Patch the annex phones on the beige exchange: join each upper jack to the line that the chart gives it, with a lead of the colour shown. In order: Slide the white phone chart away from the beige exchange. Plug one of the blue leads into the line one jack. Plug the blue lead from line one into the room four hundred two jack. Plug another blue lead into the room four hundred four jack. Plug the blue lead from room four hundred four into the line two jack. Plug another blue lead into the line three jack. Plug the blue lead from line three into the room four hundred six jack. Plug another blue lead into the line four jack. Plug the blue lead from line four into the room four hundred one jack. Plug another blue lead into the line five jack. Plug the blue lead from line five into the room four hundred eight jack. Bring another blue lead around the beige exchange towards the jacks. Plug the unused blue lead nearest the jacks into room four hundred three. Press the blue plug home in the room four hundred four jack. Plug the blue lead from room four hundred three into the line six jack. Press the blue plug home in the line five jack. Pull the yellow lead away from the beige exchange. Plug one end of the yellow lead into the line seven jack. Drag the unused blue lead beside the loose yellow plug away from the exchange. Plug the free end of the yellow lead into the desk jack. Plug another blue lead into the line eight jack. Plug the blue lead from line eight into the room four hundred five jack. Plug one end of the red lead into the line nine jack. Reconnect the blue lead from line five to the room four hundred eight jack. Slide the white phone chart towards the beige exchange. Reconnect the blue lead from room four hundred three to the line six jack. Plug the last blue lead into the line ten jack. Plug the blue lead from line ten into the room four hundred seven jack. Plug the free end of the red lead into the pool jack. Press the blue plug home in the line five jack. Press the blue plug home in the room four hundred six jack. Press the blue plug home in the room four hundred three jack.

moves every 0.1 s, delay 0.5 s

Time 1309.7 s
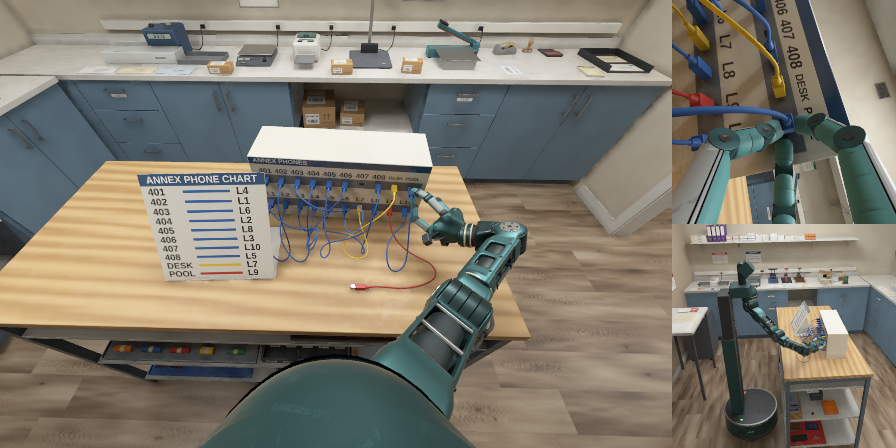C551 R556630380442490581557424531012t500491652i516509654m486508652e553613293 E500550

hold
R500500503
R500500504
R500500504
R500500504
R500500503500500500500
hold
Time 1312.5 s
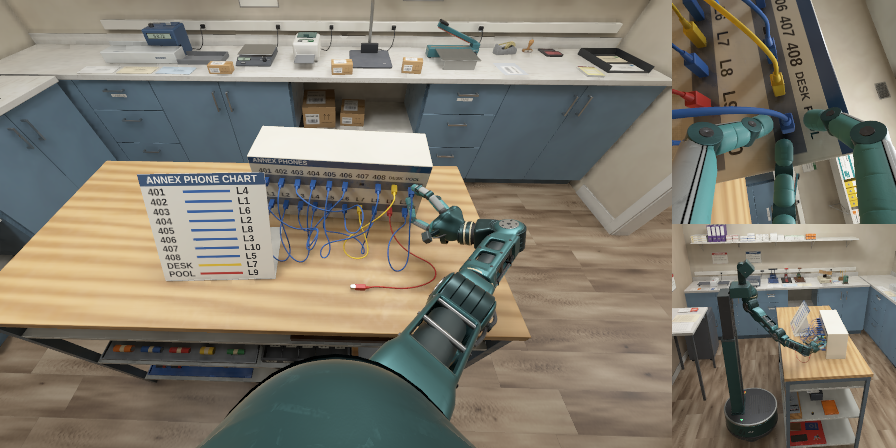C551 R556630382442489580557424531027t500480652i526515653m486508652e554611294 E500550

R510499494
R514499491
R514500490
R511499491
R507498494
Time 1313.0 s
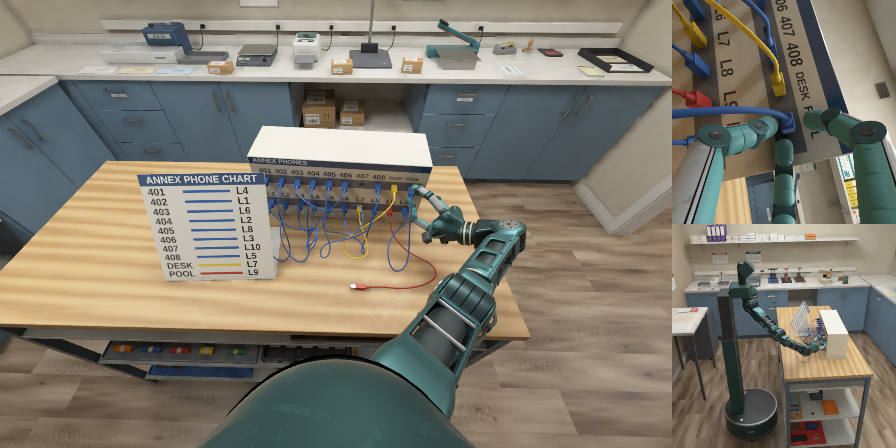C551 R556630382442489580557424531025t500484652i526515653m486508652e554611294 E500550

R503498497
R501499499
hold
hold
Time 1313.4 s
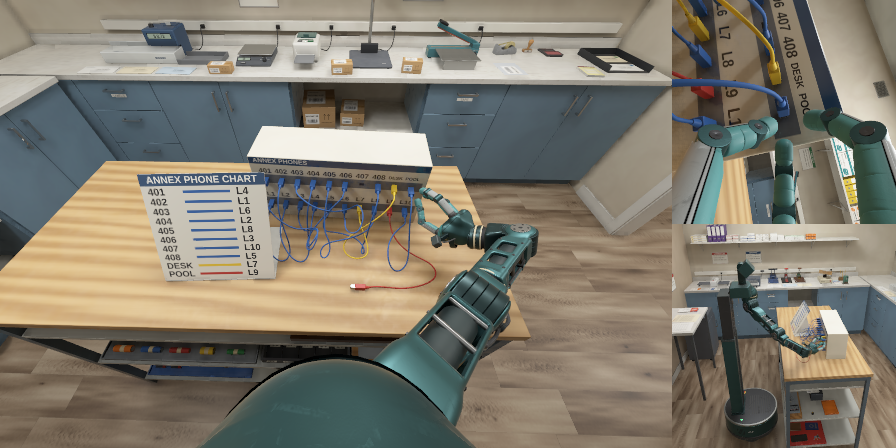C551 R561630378442489581557424531025t500484652i526515653m486508652e557607294 E500550

R500499500
R500496500e500495500
R499489500e500488500
R499481500e500480500
R499476500e500477500
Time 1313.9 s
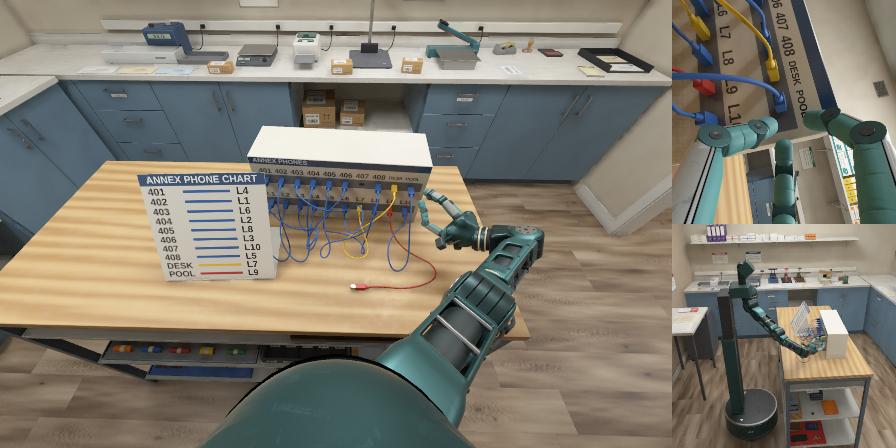C551 R563629377442489580557424531025t500484652i526515653m486508652e559606293 E500550

R500471500e499480499
R500472500e499482499
R500477499e499481499
R499478499e500478500
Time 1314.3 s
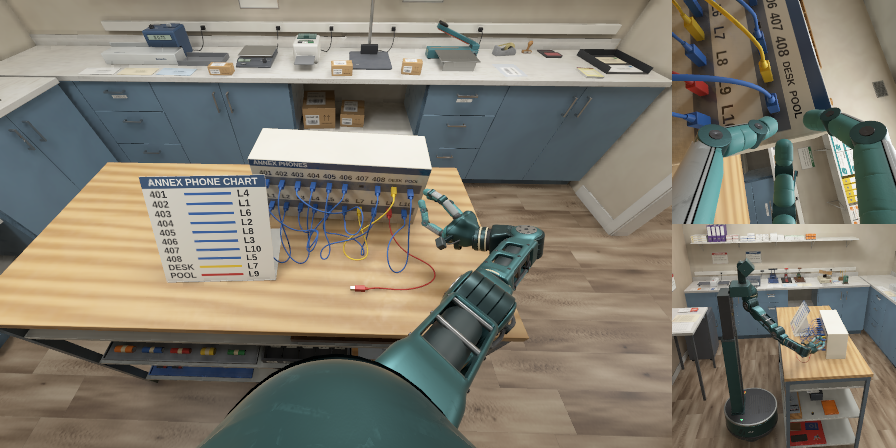C551 R563629377442489581557424531025t500484652i526515653m486508652e559607293 E500550

R500476500e500477500
R500477500e500477500
R499479500e500477500
R499481500e501475501
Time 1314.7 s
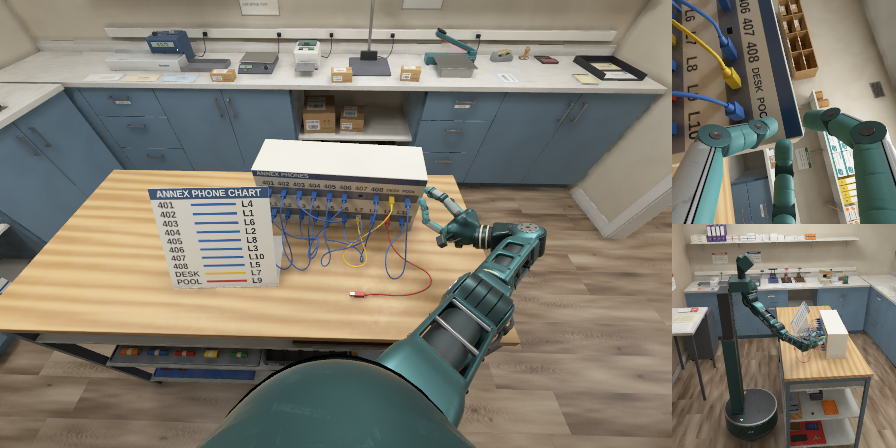C551 R563627377442490581557424531025t500484652i526515653m486508652e558608293 E500550

R500485500e502474502
R500492500
hold
hold
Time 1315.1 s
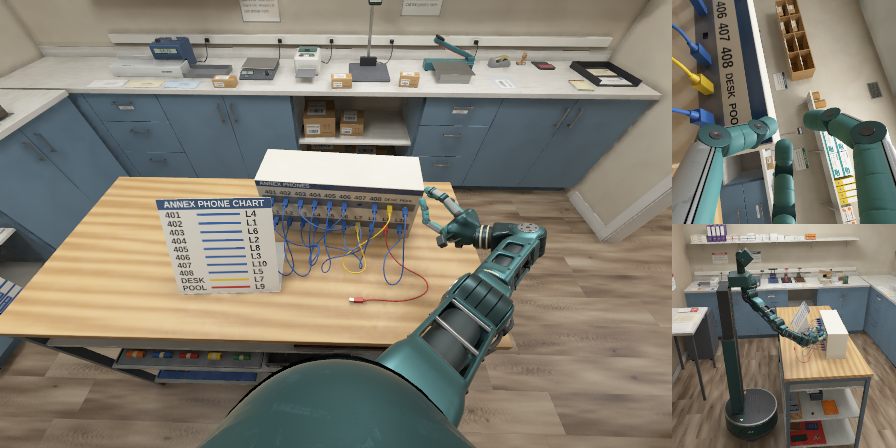C551 R563627377442489581557424531025t500484652i526515653m486508652e558609292 E500550

hold
hold
Rt500506500
Rt500508500
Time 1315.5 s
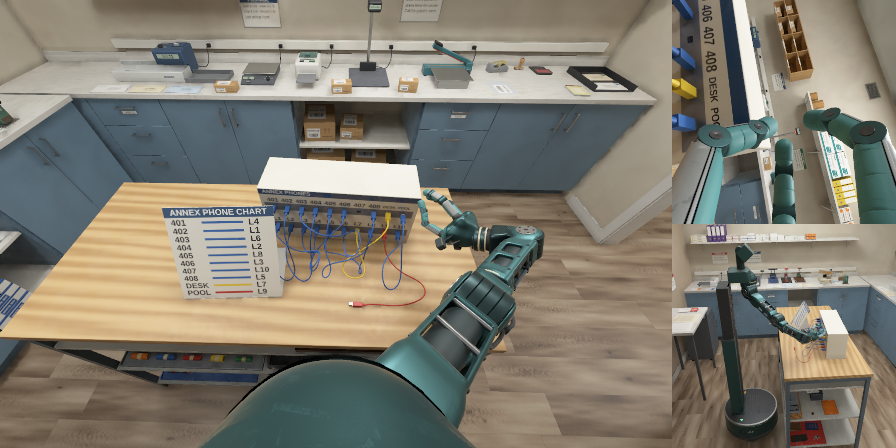C551 R563629377442489580557424531025t500484652i526515653m486508652e559606293 E500550

hold
hold
hold
hold
hold
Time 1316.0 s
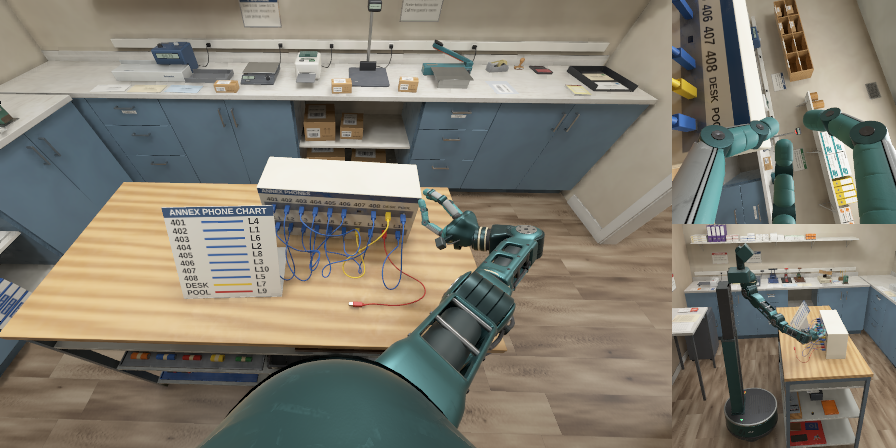C551 R563629377442489580557424531022t500487652i526515653m486508652e559607293 E500550

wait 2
R501499502500500497500
R502498504500500493500
R503496505500499488500
R504497506500499485500
R504497507500500483500
R504498506500500483500
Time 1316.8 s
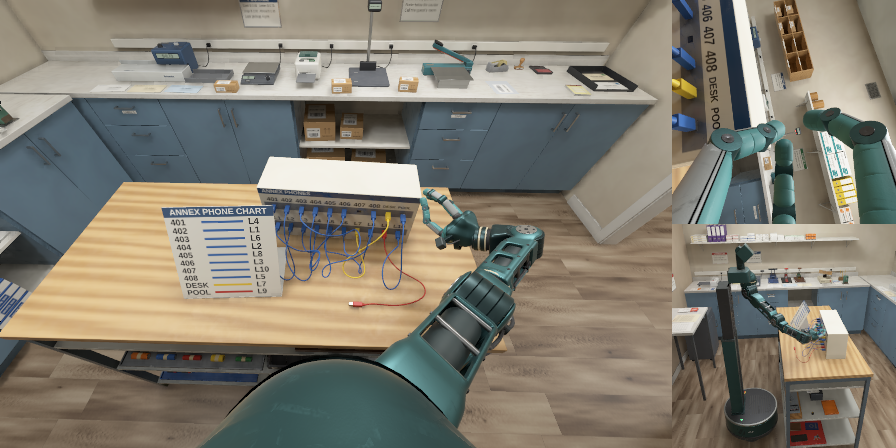C551 R563629377442490580557424531019t500492652i526515653m486508652e559607293 E500550

R504499504499500483500
R505500503499500483500
R504503501499500483500
R503505499498500483500
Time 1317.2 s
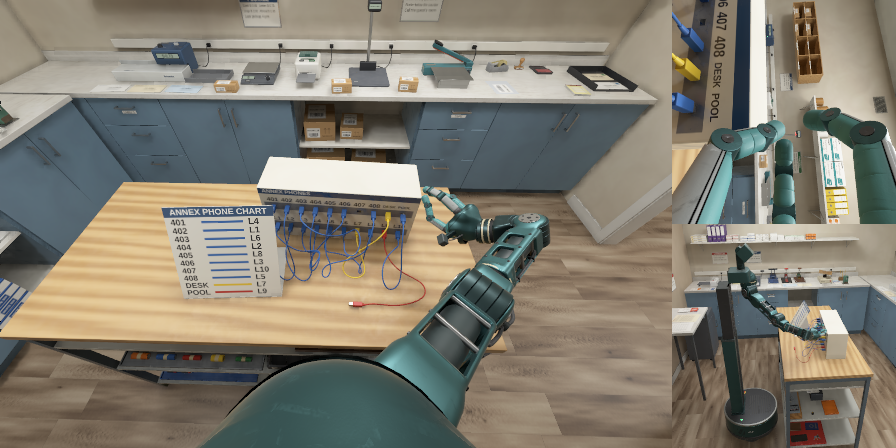C551 R564628379440500580542415531019t500492652i526515653m486508652e558606294 E500550

R502506497498501483500
R502507496498501483500
R500509495497501483500
R499510494496501483500
